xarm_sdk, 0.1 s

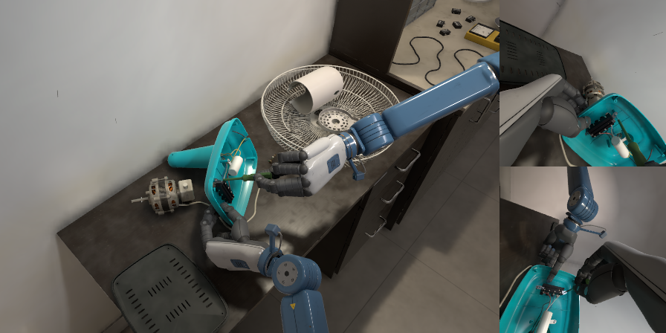R 702 -58 918, 79 51 -33, -46 86 24, 0, tips 22 53 176, 31 68 175, 7 81 178, -14 61 79, -31 60 72. L 764 33 815, 81 -55 -18, -48 -82 32, 2, tips 22 -56 175, 33 -80 177, 8 -78 177, -14 -61 79, -31 -59 73. Camera 324 402 1636, 45 -48 -75, -72 -69 2
right.set_servo_cartesian([701.8, -57.8, 917.7, 144.7, 65.9, 175.2])
right.set_gripper_position(0)
right.move_thumb(21.5, 53.3, 176.4)
right.move_index(31.5, 68.1, 174.8)
right.move_middle(7.4, 80.7, 177.6)
right.move_ring(-14.4, 61.5, 79.0)
right.move_little(-31.4, 60.0, 72.5)
left.set_servo_cartesian([763.5, 33.0, 814.9, 119.7, -68.2, 28.1])
left.set_gripper_position(12)
left.move_thumb(22.4, -55.7, 175.2)
left.move_index(33.2, -79.7, 177.2)
left.move_middle(7.9, -78.3, 177.5)
left.move_ring(-13.9, -60.9, 79.3)
left.move_little(-31.5, -59.3, 72.6)

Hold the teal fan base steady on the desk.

right.set_servo_cartesian([706.5, -55.4, 915.5, 145.1, 65.8, 175.4])
right.move_thumb(18.0, 72.4, 169.5)
right.move_index(31.5, 65.5, 173.9)
right.move_middle(7.9, 65.3, 169.9)
right.move_ring(-14.8, 61.5, 79.0)
right.move_little(-30.7, 60.0, 72.6)
left.set_servo_cartesian([762.5, 32.2, 815.8, 119.3, -68.1, 28.3])
left.set_gripper_position(0)
left.move_thumb(24.0, -66.3, 171.6)
left.move_index(32.4, -74.6, 175.5)
left.move_middle(7.5, -67.4, 172.0)
left.move_ring(-14.1, -60.9, 79.2)
left.move_little(-31.5, -59.2, 72.7)
